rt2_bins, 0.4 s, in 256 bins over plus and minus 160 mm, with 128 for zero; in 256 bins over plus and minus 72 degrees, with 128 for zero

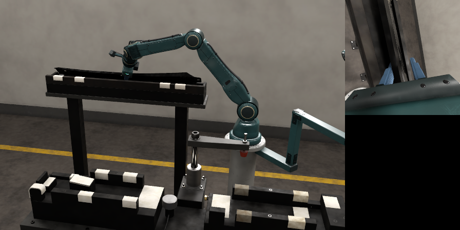R 272 -554 50, -25 -67 -69, -50 -52 69, 40. Camera 1132 1075 622, -52 -75 -40, -82 57 1

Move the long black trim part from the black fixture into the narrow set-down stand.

0 134 135 135 147 110 126 162
